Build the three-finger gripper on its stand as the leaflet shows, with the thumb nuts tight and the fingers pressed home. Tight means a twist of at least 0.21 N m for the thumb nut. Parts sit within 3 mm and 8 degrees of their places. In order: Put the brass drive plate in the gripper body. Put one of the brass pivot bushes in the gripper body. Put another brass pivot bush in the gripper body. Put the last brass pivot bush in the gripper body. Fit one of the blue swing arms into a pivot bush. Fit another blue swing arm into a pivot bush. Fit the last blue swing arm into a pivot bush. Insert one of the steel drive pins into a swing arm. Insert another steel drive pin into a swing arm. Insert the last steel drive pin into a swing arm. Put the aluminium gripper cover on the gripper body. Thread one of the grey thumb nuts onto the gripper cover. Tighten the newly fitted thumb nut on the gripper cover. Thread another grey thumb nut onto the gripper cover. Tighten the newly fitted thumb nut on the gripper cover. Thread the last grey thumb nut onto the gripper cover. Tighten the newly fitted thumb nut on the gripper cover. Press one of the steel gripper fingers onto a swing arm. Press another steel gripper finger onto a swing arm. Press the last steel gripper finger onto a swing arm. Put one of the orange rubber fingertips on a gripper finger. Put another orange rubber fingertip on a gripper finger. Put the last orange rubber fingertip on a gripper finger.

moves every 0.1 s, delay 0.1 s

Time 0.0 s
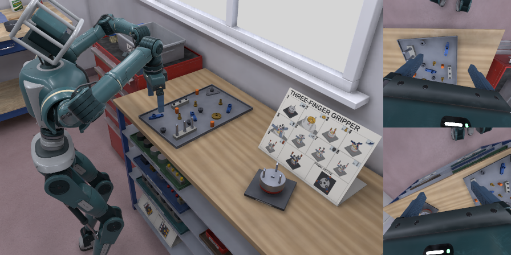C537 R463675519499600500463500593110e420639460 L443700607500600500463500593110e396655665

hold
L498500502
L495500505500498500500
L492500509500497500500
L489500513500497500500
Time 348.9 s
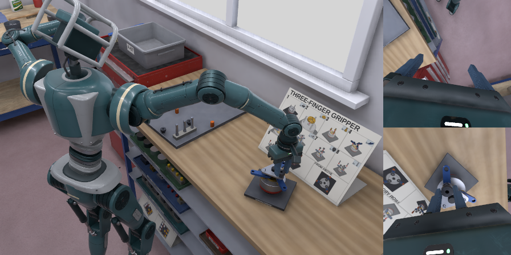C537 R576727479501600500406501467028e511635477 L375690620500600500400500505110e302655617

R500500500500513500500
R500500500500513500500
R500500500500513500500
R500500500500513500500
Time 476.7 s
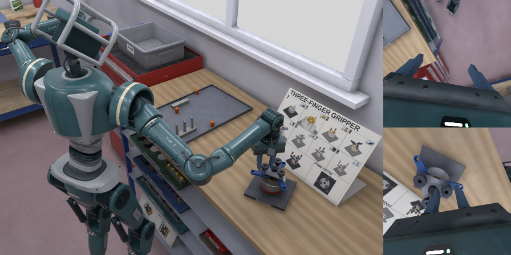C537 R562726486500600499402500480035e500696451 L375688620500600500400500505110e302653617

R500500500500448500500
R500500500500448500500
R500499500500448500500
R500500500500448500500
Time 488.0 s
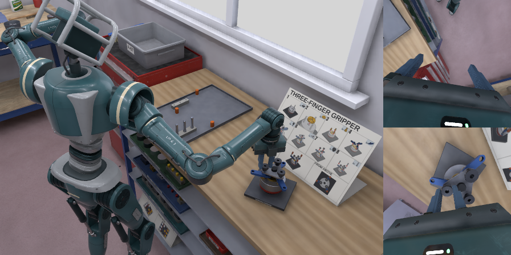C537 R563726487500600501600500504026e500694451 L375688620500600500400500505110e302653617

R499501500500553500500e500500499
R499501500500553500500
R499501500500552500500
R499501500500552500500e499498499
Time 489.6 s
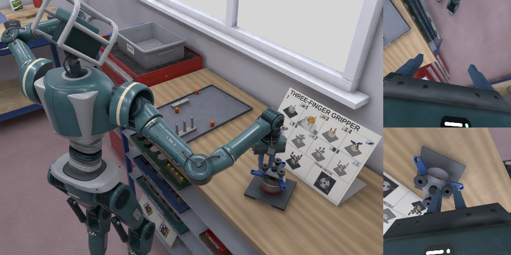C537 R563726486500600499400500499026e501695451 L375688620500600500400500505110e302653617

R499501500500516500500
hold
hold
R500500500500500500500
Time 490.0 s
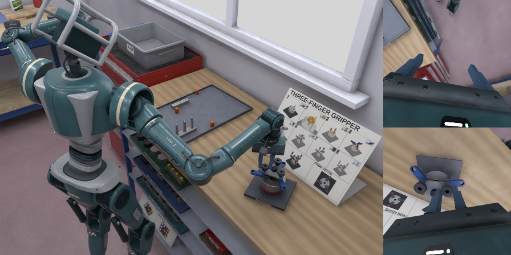C537 R563726486500600499402500520026e500696451 L375688620500600500400500505110e302653617

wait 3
R500500500500500500514
R500500500500500500509
hold
hold
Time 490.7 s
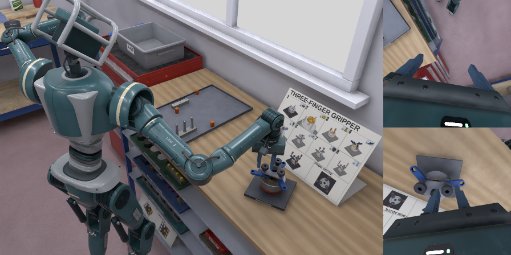C537 R563726486500600499402500520035e500696451 L375688620500600500400500505110e302653617

R500500500500499500500
R500500500500490500500
R499500500500479500500
R499500500500466500500
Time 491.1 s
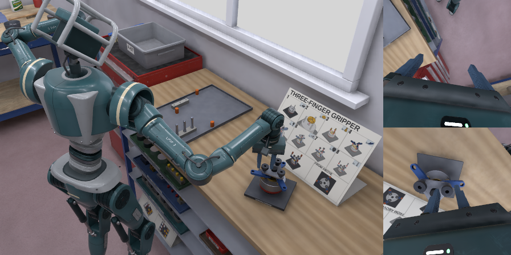C537 R563726486500600499400500509035e500696451 L375688620500600500400500505110e302653617

R500500500500455500500
R501500500500450500500
R500500500500448500500
R500500500500448500500
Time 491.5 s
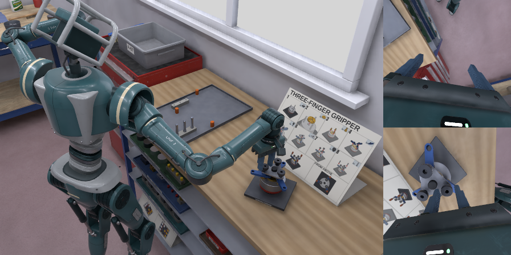C537 R563726487500600499417500444035e500694450 L375688620500600500400500505110e302653617

R500500500500448500500
R500500500500448500500
R500501500500448500500
R500501500500448500500e499493497
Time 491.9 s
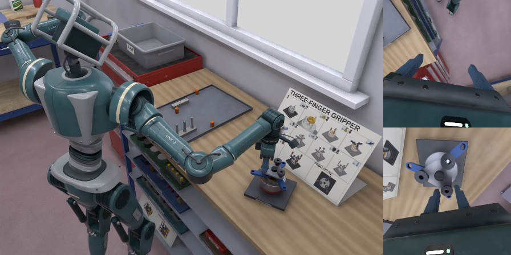C537 R563726487501600500483500401035e500692449 L375688620500600500400500505110e302653617

R500500500500448500500
R500499500500448500500e500503501
R500500500500448500500
R500500501500448500500
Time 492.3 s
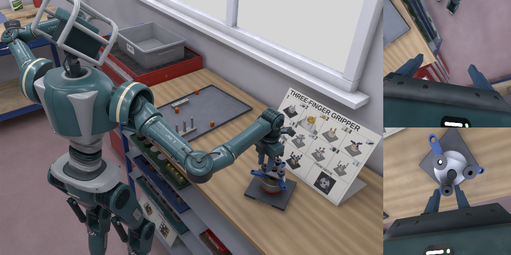C537 R563726487501600500559500419035e500691449 L375688620500600500400500505110e302653617

R500500500500448500500
R500500500501448500500e500503501
R500500500501448500500
R500500500500448500500
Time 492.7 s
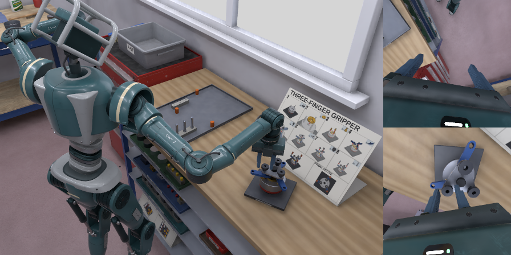C537 R562726487500600501599500486035e500691449 L375687620500600500400500505110e302653617

R500500500500448500500
R501500500500448500500e500500500
R500500500500448500500e500505502
R500500500500448500500
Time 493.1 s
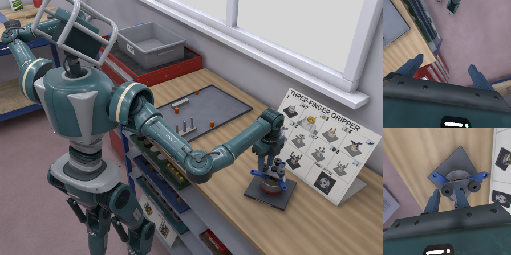C537 R562726487500600501579500561035e500690449 L375688620500600500400500505110e302653617

R500500500500449500500
R500500500500457500500
R500500500500468500500
R500500500500482500500
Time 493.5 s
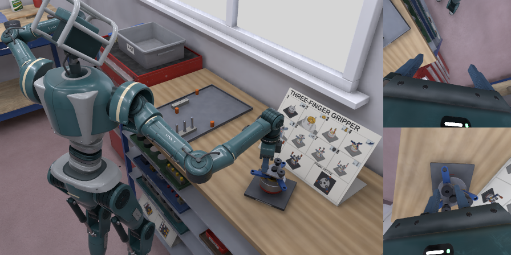C537 R562726487499600501521500598035e500690449 L375688620500600500400500505110e302653617

R500500500500494500500
hold
R500500500500500500482
hold
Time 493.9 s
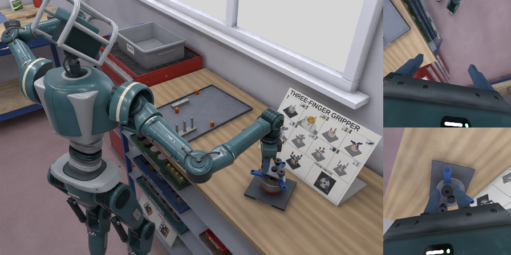C537 R562726487499600501510500599035e500690448 L375688620500600500400500505110e302653617

hold
hold
hold
hold
R500500500500511500500
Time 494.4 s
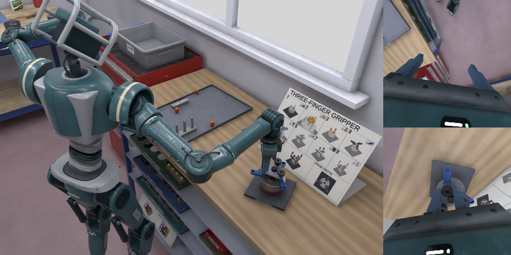C537 R562726487499600501510500599027e500690448 L375688620500600500400500505110e302653617

R500500500500524500500
R500500500500537500500
R500500500500547500500
R500500499500551500500
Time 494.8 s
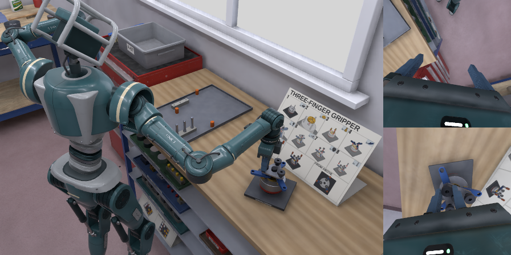C537 R562726487499600501551500586027e500691449 L375688620500600500400500505110e302653617

R500500499500552500500
R499500499500552500500
R499500499500552500500
R499500499500553500500
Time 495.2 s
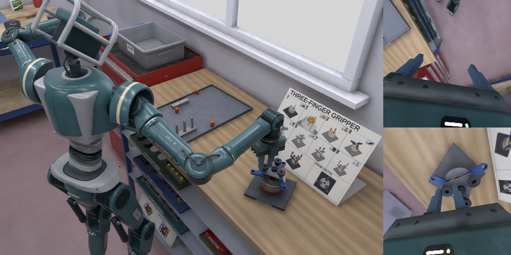C537 R562726487500600501597500524027e500693450 L375688620500600500400500505110e302653617

R499500499500553500500
R499500499500552500500
R499500499500552500500e500502501
R498500499500552501500e500495497
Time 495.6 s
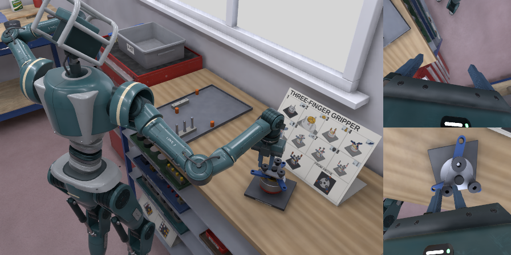C537 R563726487501600501584500446027e500696451 L375688620500600500400500505110e302653617

R499500499500552501500
R499500500499552500500
R499500500499552500500e500500500
R499500500500552500500e500496498
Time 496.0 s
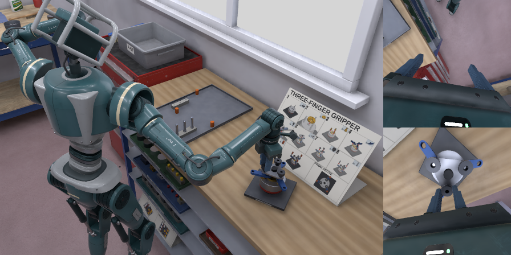C537 R563726487502600500520500402026e500696451 L375688620500600500400500505110e302653617

R500500500500552500500
R500500500500553501500
R500500500500550500500e500497499
R500500500500537500500
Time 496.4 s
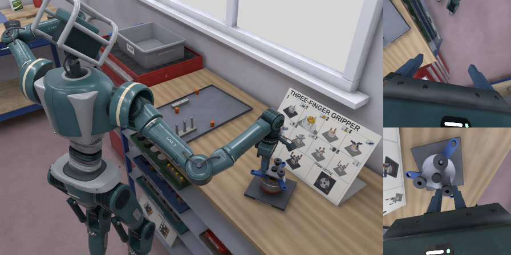C537 R563726487501600499444500417026e501696452 L375687620500600500400500505110e302653617

R500500500500524500500
R500500500500519500500
R500500500500518500500
R499500500500518500500
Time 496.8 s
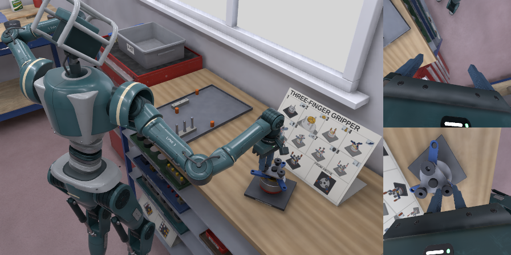C537 R563726487500600499419500441026e501696451 L375688620500600500400500505110e302653617

R500500500500493500500
hold
hold
hold
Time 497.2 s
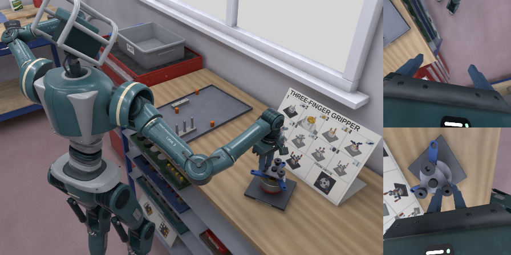C537 R563726487501600499419500442026e501696451 L375688620500600500400500505110e302653617

hold
R500500500500505500500
R500500500500511500500
R500500500500514500500
R500500500500515500500e500496498
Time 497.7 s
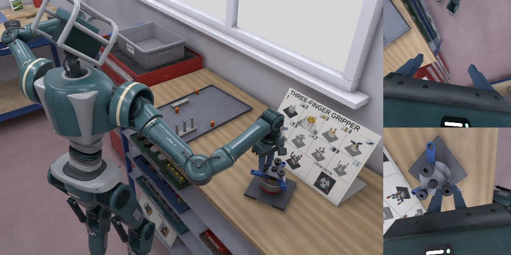C537 R563726487500600499413500450026e501696452 L375688620500600500400500505110e302653617

R500500500500514500500e499492496
R500501500500514500500
R500501500500514500500
R500501500500514500500
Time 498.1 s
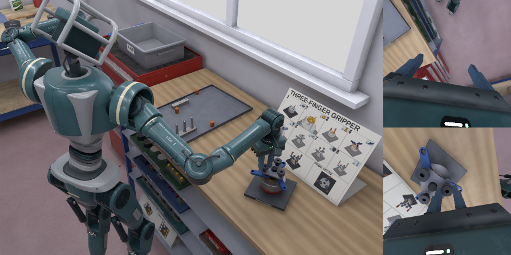C537 R563726487500600499405500469026e500695451 L375687620500600500400500505110e302653617

R500501500500515500500
R500500499500515500500
R500500500500514500500
R500501500500514500500
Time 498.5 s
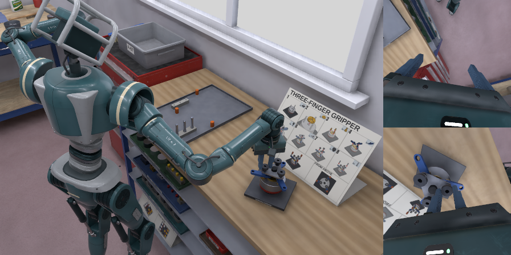C537 R563726487500600499401500490026e500696451 L375688620500600500400500505110e302653617

R500500500500514500500
R500500500500514500500
R500500500500515500500
R500500499500514500500
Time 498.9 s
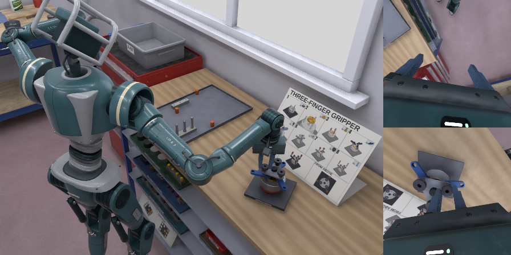C537 R563726487500600499401500510026e500696452 L375688620500600500400500505110e302653617

R500500499500508500500
hold
R500500500500502500500
hold
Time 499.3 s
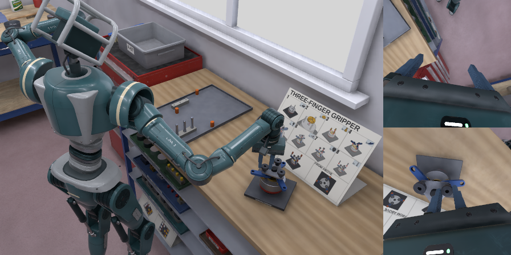C537 R563726487500600499402500520026e500697452 L375688620500600500400500505110e302653617

hold
R499500500500505500500
R499500500500510500500
R500501500500512501500
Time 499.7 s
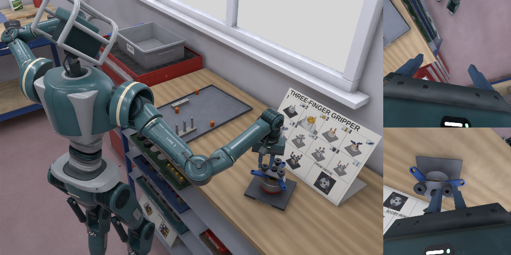C537 R563726487500600499403500523026e500697452 L375688620500600500400500505110e302653617

R500501500500513501500
R500501500500513500500e500499498
R500501500500512500500e499495496
R499501500500512500500e499493496
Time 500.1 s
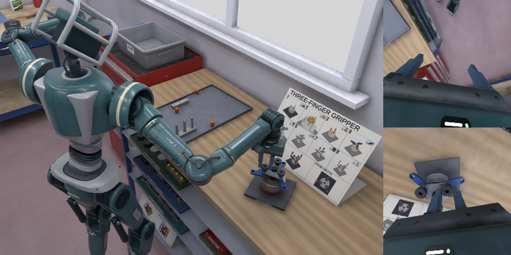C537 R563726487499600499409500541026e501697452 L375688620500600500400500505110e302653617

R499501500500512500500
R499501500500508500500
hold
hold
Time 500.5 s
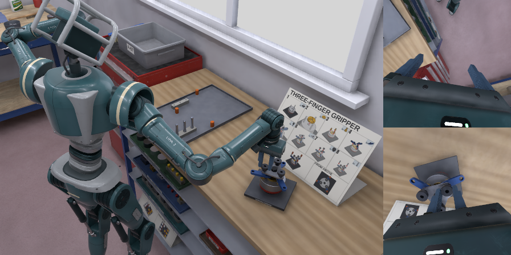C537 R563726487500600499415500552026e500696451 L375688620500600500400500505110e302653617

R500500500500500500500
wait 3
R500500500500500500515
R500500500500500500512
hold
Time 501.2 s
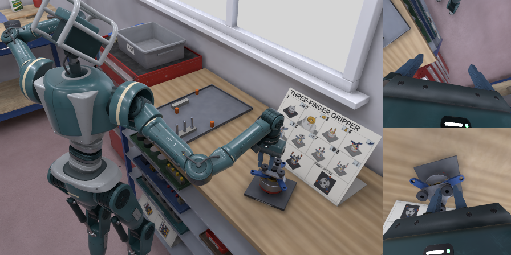C537 R563726487500600499415500553033e500696451 L375688620500600500400500505110e302653617

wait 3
R500499500500499500500
R499499500500498501500
R499498500500495501500
R499496500500492500500
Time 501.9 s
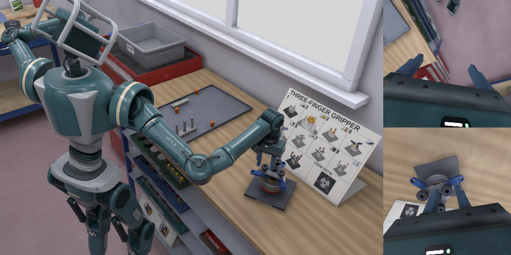C537 R563726487499600499414500552038e500696451 L375688620500600500400500505110e302653617

R500494500500488500500
R500492500500486500500
R501491499500484500500
R502492498500482500500
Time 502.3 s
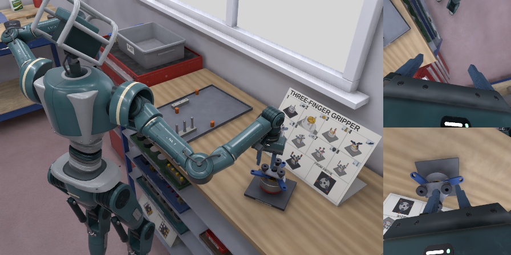C537 R562724487499600499407499536038e501694451 L375688620500600500400500505110e302653617

R504494497500482500500
R506496497500483500500
R508498496500483500500
R508499495500482500500
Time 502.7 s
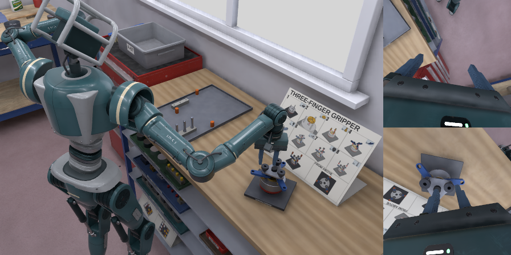C537 R564721485499600499400499509038e502692452 L375688620500600500400500505110e302653617

R508500495500482500500
R509500496500482500500
R509500496500482500500
R508500495500483499500
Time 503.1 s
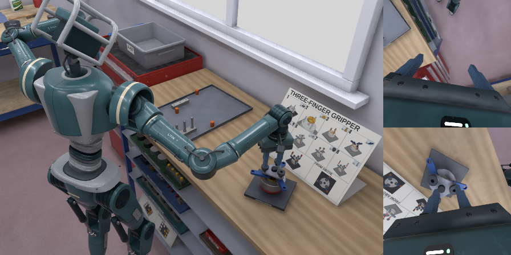C537 R568721483499600499402499481038e504690452 L375688620500600500400500505110e302653617

R508501495500483499500
R508501496499482500500
R508501496499482500500
R509500496500482500500
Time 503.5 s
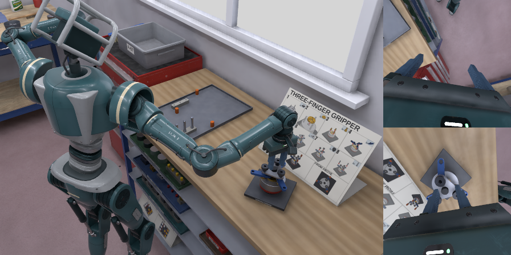C537 R572721481500600498410499455038e505688453 L375687620500600500400500505110e302653617

R509501495500482500500
R507503495500483500500
R505505496500487500500
R504505498500492499500
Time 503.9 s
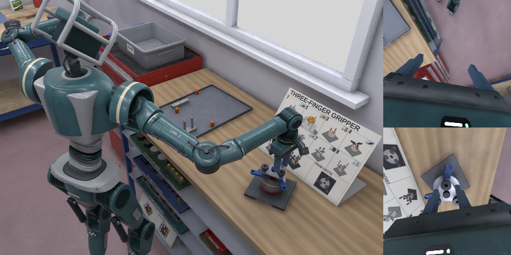C537 R575722479500600498426499433038e507686455 L375688620500600500400500505110e302653617

R502505500500496499500
R500505500
R500504500
hold
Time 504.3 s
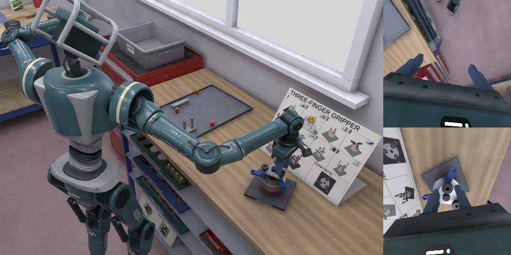C537 R576724479501600499432499427038e507686455 L375688620500600500400500505110e302653617

hold
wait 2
R500502500
R500505499
R500506499
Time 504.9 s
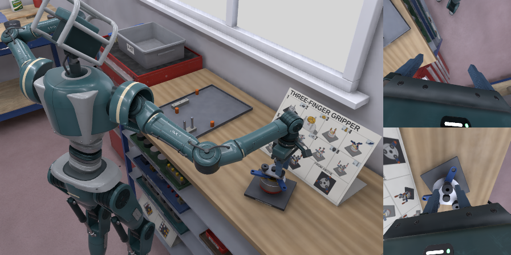C537 R576725479501600499431500427038e507686455 L375688620500600500400500505110e302653617

R499505500
hold
hold
R500500500500500500462
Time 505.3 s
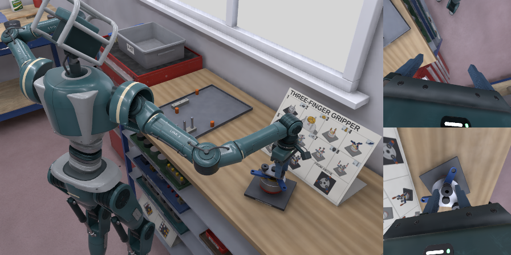C537 R576727479501600499431500427038e506687454 L375688620500600500400500505110e302653617

hold
hold
hold
hold
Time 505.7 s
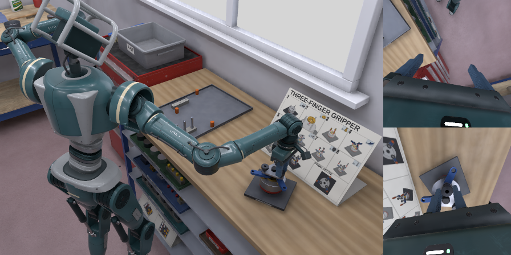C537 R576727479501600499431500427027e506687454 L375688620500600500400500505110e302653617

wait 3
R500500500500505500500
R500500499500510500500
R500500499500512500500
R500499499500512500500e501497500
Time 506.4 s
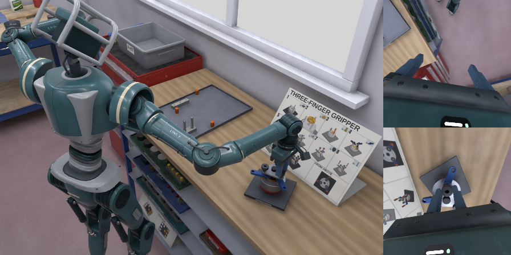C537 R576727479501600499427500432027e506687454 L375688620500600500400500505110e302653617

R500500499500513500500
R501500500500512500500
R500500500500508500500
hold
